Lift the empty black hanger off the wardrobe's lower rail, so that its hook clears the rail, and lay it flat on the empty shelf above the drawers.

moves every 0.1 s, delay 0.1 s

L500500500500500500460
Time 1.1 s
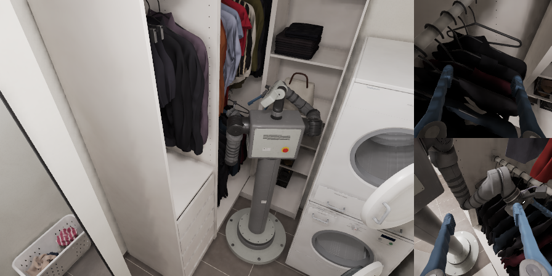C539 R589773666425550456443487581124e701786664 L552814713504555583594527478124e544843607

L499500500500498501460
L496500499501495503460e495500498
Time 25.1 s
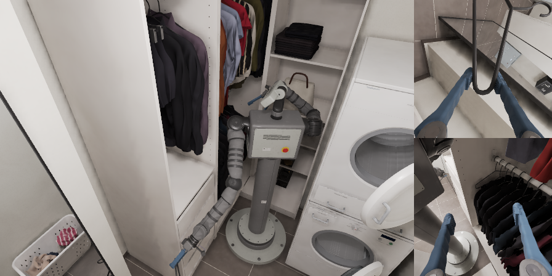C539 R589773666425550456443487581124e701786664 L448884429435554446481420442040e540803513

L478423470485496511500
L480420474483497511500
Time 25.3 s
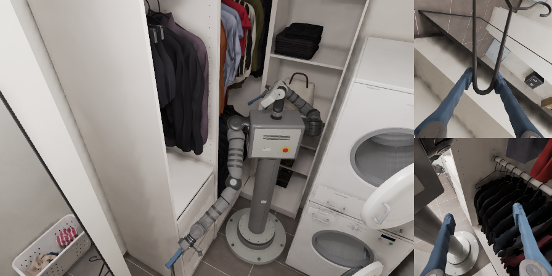C539 R589773666425550456443487581124e701786664 L444872423434546441488415448040e540803513

L484418478482498511500
L488416483480499511500
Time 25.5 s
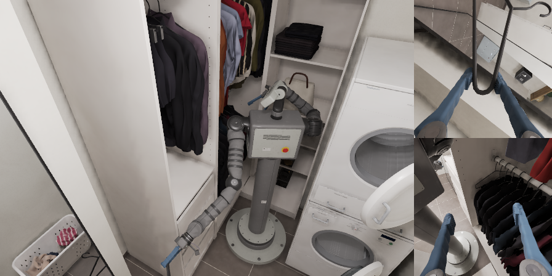C539 R589773666425550456443487581124e701785664 L440858418432536436494411456040e540804514

L490414490478500512500
L492415498476502511500
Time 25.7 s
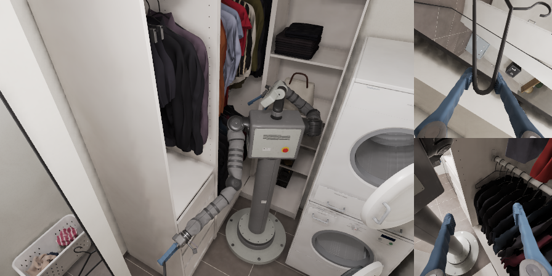C539 R589773666425550456443487581124e701785664 L438844415431525432500406465040e541806515

L495422506475504510500
L498432511476505508500
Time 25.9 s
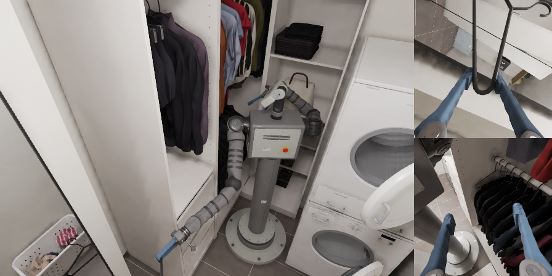C539 R589773666425550456443487581124e701785664 L436829414429511430506403478040e540809518

L499450513480505506500
L499466511485504504500
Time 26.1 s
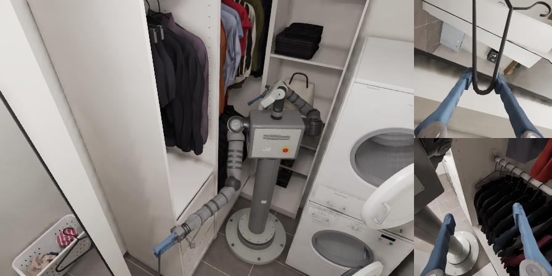C539 R589773666425550456443487581124e701785664 L436817415427498432511401492040e540813521

L499483508
hold
